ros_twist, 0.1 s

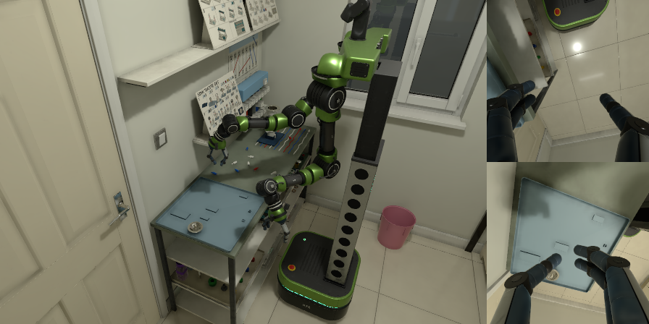R 573 284 1042, -1 0 -100, -91 -42 1, 18, tips 0 -18 146, 12 17 146, -12 17 147. L 162 478 892, 0 0 -100, -94 34 0, 98, tips 0 58 146, 12 -57 147, -12 -57 147. Base. Camera -172 1471 1980, 37 -74 -56, -89 -45 0

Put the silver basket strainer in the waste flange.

right_twist: {linear: {x: 0.000, y: 0.004, z: -0.001}, angular: {x: 0.00, y: 0.00, z: 0.00}}
right_gripper: {position: 0.019}
right_thumb: {thumb_x: 0.000, thumb_y: 0.000, thumb_z: 0.000}
right_index: {index_x: 0.000, index_y: 0.000, index_z: 0.000}
right_middle: {middle_x: 0.000, middle_y: 0.000, middle_z: 0.000}
left_twist: {linear: {x: 0.000, y: 0.000, z: 0.000}, angular: {x: 0.00, y: 0.00, z: 0.00}}
left_gripper: {position: 0.098}
left_thumb: {thumb_x: 0.000, thumb_y: 0.000, thumb_z: 0.000}
left_index: {index_x: 0.000, index_y: 0.000, index_z: 0.000}
left_middle: {middle_x: 0.000, middle_y: 0.000, middle_z: 0.000}
cmd_vel: {linear: {x: 0.000, y: 0.264}, angular: {z: -0.01}}
